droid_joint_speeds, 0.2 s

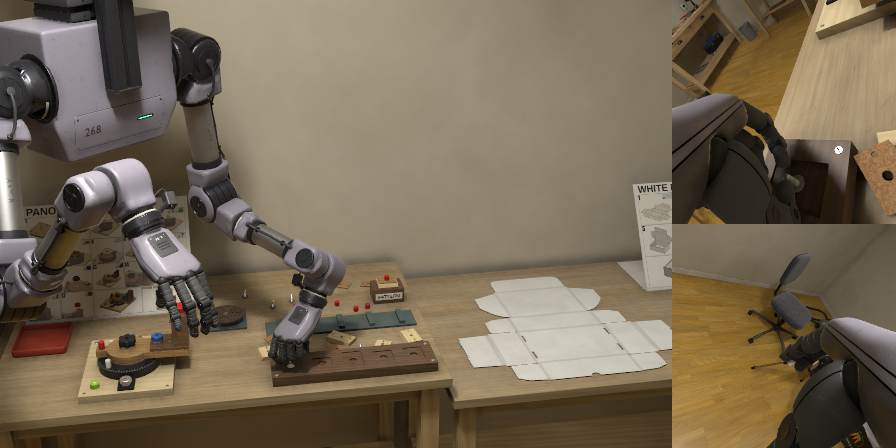R joints 19 17 123 -164 104 -171, 488 -203 1243, 0 0 -100, 100 0 0, 96, tips 15 -12 123, 26 105 124, 5 106 125, -16 106 122, -40 102 103. L joints -8 7 89 44 -84 -96, 299 216 873, 0 0 -100, 2 100 0, 4, tips 15 -33 109, 22 -59 109, 5 -44 72, -11 -40 65, -27 -37 59. Torso joints 783. Base. Camera 1451 -933 1879, -61 69 -38, 76 65 -2

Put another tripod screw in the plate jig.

[0.00, 0.00, 0.00, 0.00, 0.00, 0.00, 0.00, 0.000, 0.000, 0.000, 0.000, 0.000, 0.000, 0.000, 0.000, 0.000, 0.000, 0.000, 0.000, 0.000, 0.000, 0.000, -0.06, 0.04, 0.24, 0.02, -0.13, 0.11, 0.97, 0.000, 0.000, 0.000, 0.000, 0.000, 0.000, 0.000, 0.000, 0.000, 0.000, 0.000, 0.000, 0.000, 0.000, 0.000, 0.000, 0.000, 0.000, 0.00]
